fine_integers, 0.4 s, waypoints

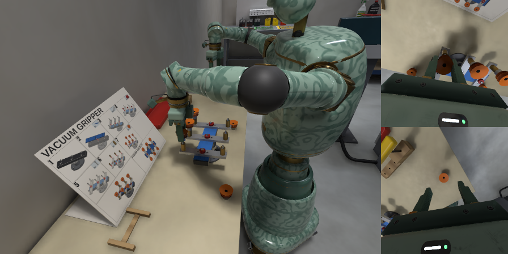R 361 -363 181, 0 0 -100, -57 -82 0, 64. L 506 217 153, 0 0 -100, -12 -99 0, 31. Base. Camera 418 788 566, 8 -83 -55, -100 -5 -7
36074,-36289,18117,29965,-9425,69,6357,50557,21720,15272,-31357,1834,-77,3108,0,0,0

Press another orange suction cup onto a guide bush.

36103,-36318,18209,29964,-9424,73,6357,50557,21720,14272,-31466,1989,-37,2391,1,3,0
